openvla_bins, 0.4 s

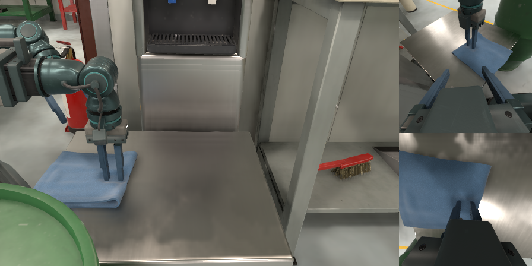R -198 96 722, -3 85 52, 100 0 5, 20. L -306 -53 799, 55 83 -10, -67 37 -64, 80. Camera 909, 3 -85 -52

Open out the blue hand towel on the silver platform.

128 129 129 128 128 128 65 128 128 128 128 128 128 255
